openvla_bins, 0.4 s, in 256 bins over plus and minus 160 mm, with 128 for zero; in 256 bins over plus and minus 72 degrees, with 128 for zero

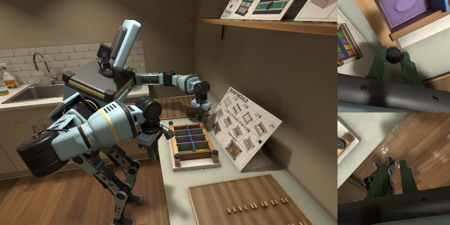R -59 166 674, 4 87 49, -38 47 -79, 22. L 200 41 1091, 5 87 49, -83 -24 51, 27. Base. Camera 674, -4 -87 -49

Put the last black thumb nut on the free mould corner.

128 128 128 128 128 128 51 128 128 128 132 206 172 0 128 128 128
